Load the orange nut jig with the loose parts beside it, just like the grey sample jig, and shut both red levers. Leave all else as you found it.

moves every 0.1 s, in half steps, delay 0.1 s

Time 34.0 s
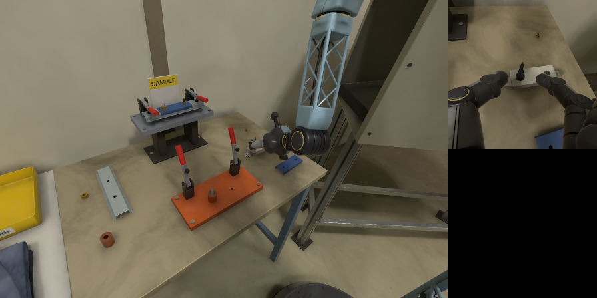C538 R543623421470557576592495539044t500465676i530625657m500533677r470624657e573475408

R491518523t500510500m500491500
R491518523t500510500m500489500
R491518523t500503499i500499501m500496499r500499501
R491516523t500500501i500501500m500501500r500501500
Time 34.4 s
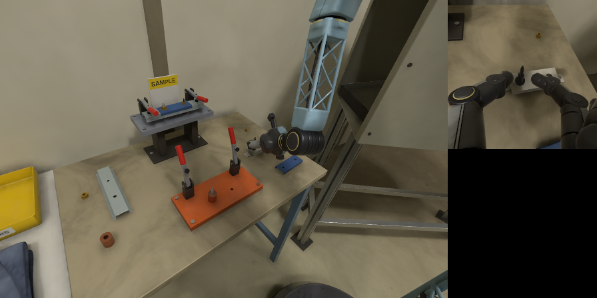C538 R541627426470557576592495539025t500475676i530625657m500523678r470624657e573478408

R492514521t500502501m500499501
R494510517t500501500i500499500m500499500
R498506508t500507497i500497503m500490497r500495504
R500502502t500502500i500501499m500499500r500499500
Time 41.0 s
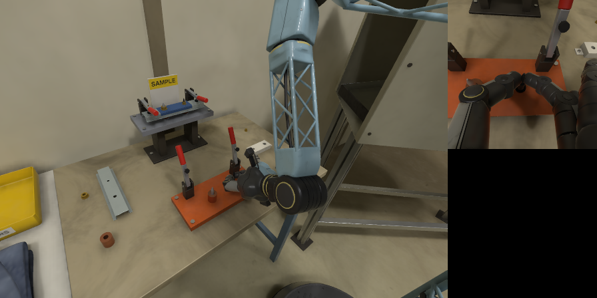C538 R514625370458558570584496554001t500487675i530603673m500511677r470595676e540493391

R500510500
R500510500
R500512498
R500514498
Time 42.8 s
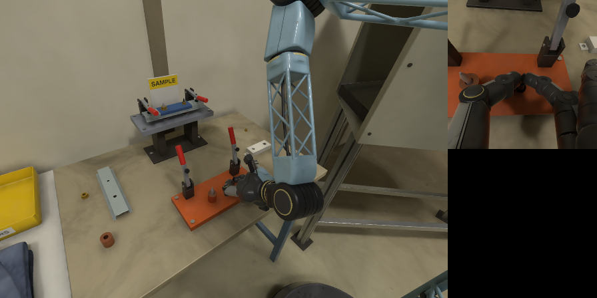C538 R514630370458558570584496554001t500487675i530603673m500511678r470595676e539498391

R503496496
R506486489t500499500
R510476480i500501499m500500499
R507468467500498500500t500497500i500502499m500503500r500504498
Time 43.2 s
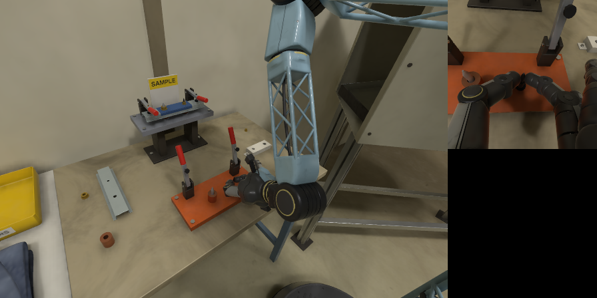C538 R515628369458558570584496554005t500485676i530603673m500513678r470595676e539498391

R497468454t500493500i500510494m500507500r500513493
R472474437500494498500t500489500i500514491m500510500r500517491
R446482424500490498500t500488500i500508494m500512500r500516490
R419490418500488498500t500487500i500511491m500512500r500514490
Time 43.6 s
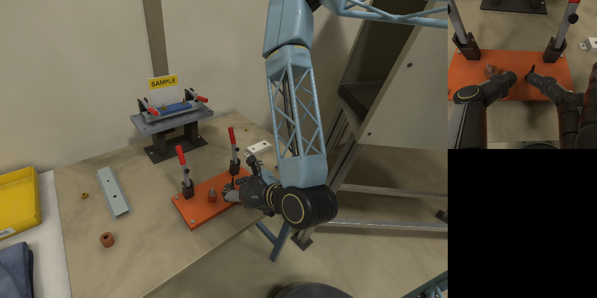C538 R512623358456558568582496557019t500478676i530613667m500520678r470609669e535496388

R404498419500488498500t500487500i500510492m500512500r500513490
R395502425500486498500t500488500i500508493m500512500r500509493
R392506429500486498500r500506496
R391508433500486498500t500495500i500502498
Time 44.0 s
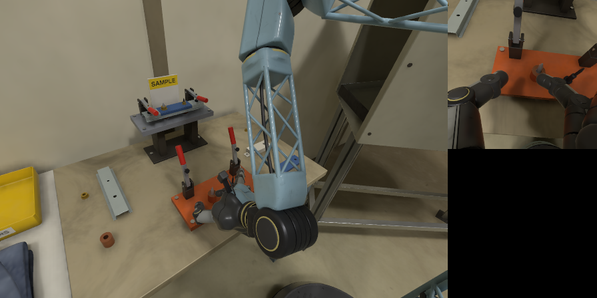C538 R493622343451559565577494564048t500464676i530623658m500535678r470623658e524496377

R391510435498486498500
R388510436498486498500
R390510439498486498500
R388512440498484498500
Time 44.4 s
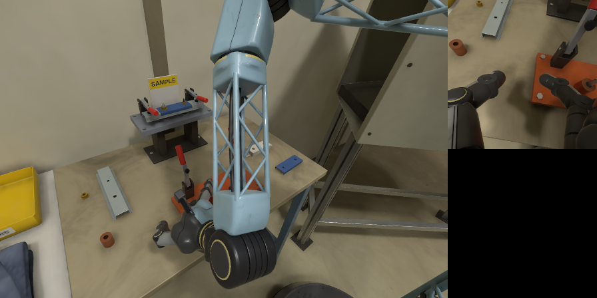C538 R470624329447559560571492570054t500461676i530625657m500538678r470625657e514497365

R389516445498484498500
R394518450498486498500
R401520457498488498500
R414520470498490498500
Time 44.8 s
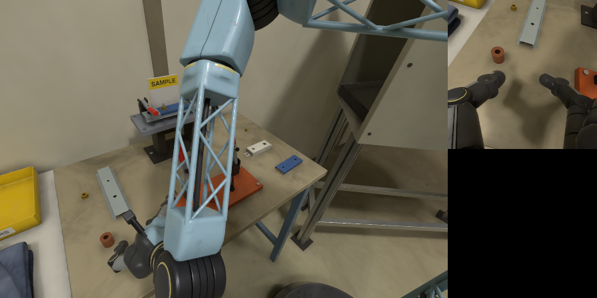C538 R448628318442561555564491577054t500460676i530625657m500538678r470625657e507498354

R432518482498492500500
R456516497
R474514505500496500500e502516502
R490510508500498500500e503512505
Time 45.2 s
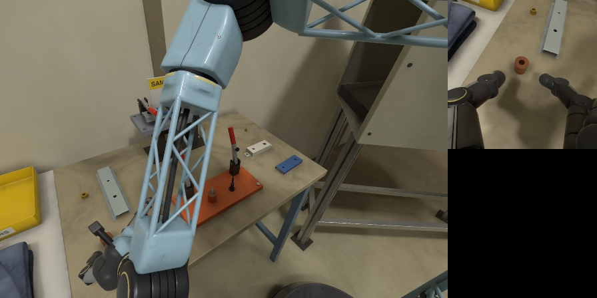C538 R435631315441561552561491579054t500460676i530625657m500538678r470624657e504501348

hold
hold
hold
hold
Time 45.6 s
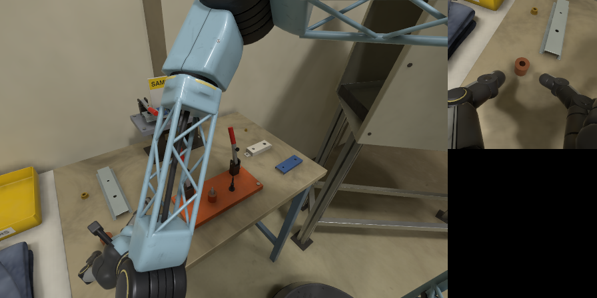C538 R435633315440561552560491580054t500460676i530625657m500538678r470624657e504502348

R492508511t500503500m500497500
R481518521t500505500m500496500
R472528529m500496500
R470532529t500502500
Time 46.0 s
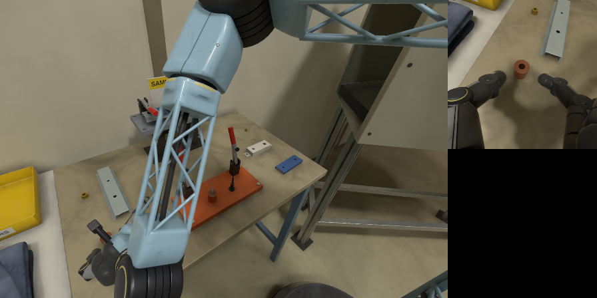C538 R432635318440561552560491580049t500463676i530625657m500535678r470625657e504503348

R475528523t500505499i500496503m500492499r500496503
R480520516t500501500i500501500m500500501r500501500
R490510510t500505499i500499501m500494499r500499501
Rt500499500i500502498m500502500r500502498
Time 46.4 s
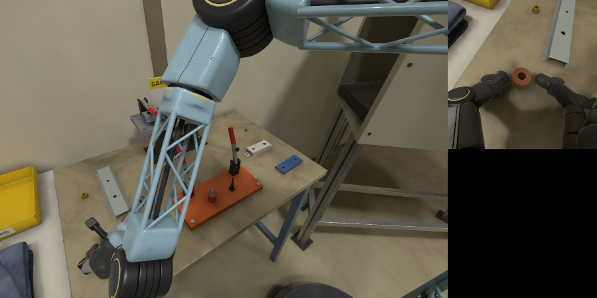C538 R427640322440561552560491579042t500466676i530623658m500531678r470623658e505507348

Rr500501499
Rm500503501
hold
Rt500503500m500497500
Rt500507500m500493500
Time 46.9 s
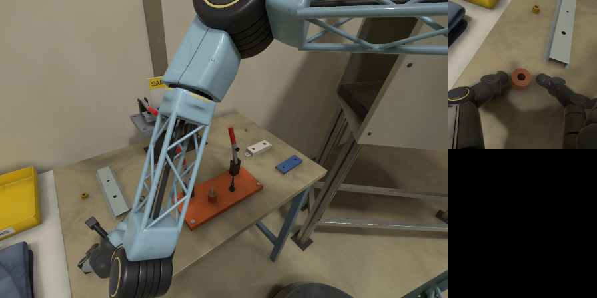C538 R427640322440561552560491580043t500466675i530624657m500533678r470624657e505508348

Rt500510500m500490500
Rt500501500i500500501m500497499r500500501
Rt500505499i500497503m500491497r500496504
Rt500508497i500493506m500486495r500493506
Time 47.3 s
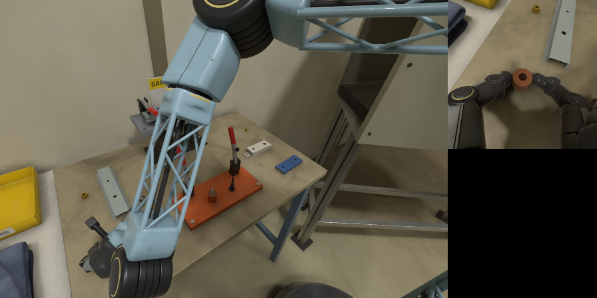C538 R427640322440561552560491580029t500472675i530625657m500525677r470624657e505508348

Rt500514496i500493506m500481494r500493506
Ri500492506r500492506
Ri500492506r500492506
Ri500492506m500483494r500492506
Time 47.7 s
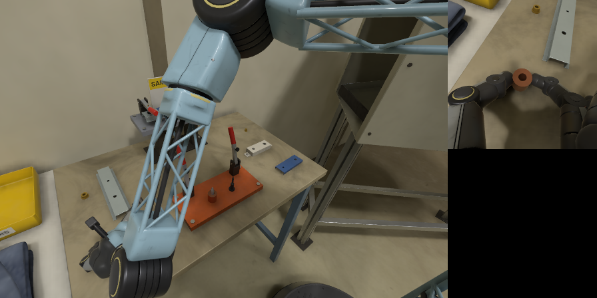C538 R427640322440561552560491580023t500475675i530616664m500521677r470615665e505508348

Ri500492505r500492505
Ri500492505r500492505
Ri500492505r500493504
R500496500i500492505r500492505
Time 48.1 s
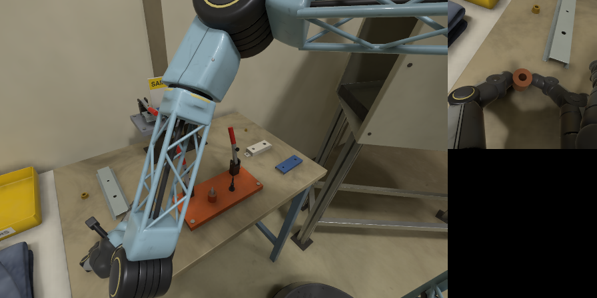C538 R427640322440561552560491580023t500475675i530606670m500521677r470607670e505508348

R502484500i500492504
R510470502
R535456507500506500500
R565448513502512500500i500497501r500499500
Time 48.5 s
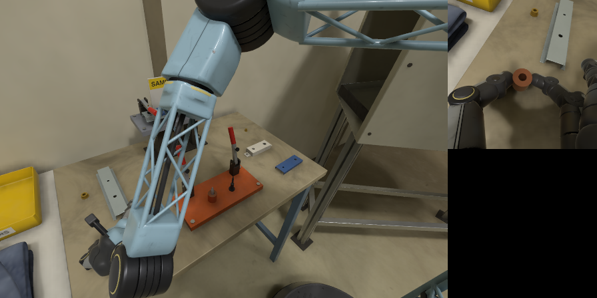C538 R428636323440561552560491580023t500475675i530597675m500521677r470600674e505505349

R592446519504516499500
R605446526506518499500
R612450529505520497500r500498501
R613454535505520497500
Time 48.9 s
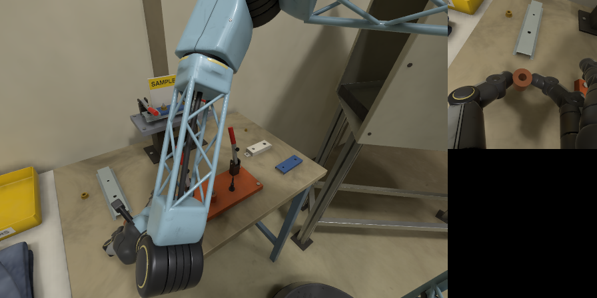C538 R447626327446560559568489573023t500475675i530595676m500521677r470599674e508497355

R614458542505516497500
R612462549504514499500e535476550
R611466557
R607472565502508500500
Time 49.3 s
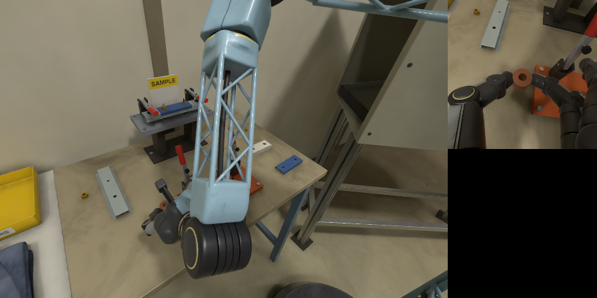C538 R470618335453560565574487566023t500475675i530595676m500521677r470597676e513490363

R604476572500504500500
R603480576500502500500
R602484582498498502500
R599488584498496502500
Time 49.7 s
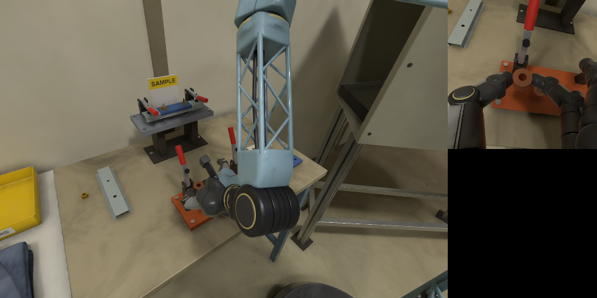C538 R490613350454560565575487565023t500475675i530595676m500521677r470597676e524483376

R592494580498496502500
R583502572498496502500
R569508561498496502500e563492550
R554512548498498502500
